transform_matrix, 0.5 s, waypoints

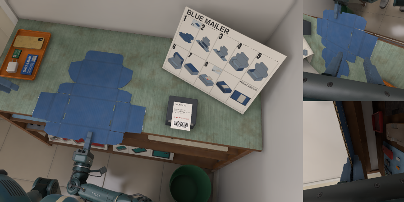R 377 -108 2, 100 5 0, 0 0 -100, 3. L 447 175 186, 3 -57 -82, -5 82 -57, 50. Base. Camera 156 -402 984, 40 7 -92, 19 -98 1
right matrix: 0.050 0.004 0.999 0.377 -0.999 -0.002 0.050 -0.108 0.003 -1.000 0.004 0.002; gripper: 0.003
left matrix: -0.998 -0.049 0.030 0.447 -0.057 0.817 -0.574 0.175 0.003 -0.575 -0.818 0.186; gripper: 0.050
base: 0.000 0.000 0.000

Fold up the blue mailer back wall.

right matrix: 0.052 0.003 0.999 0.367 -0.999 -0.004 0.052 -0.092 0.004 -1.000 0.003 0.002; gripper: 0.000
left matrix: -0.998 -0.049 0.029 0.447 -0.057 0.817 -0.574 0.175 0.005 -0.575 -0.818 0.186
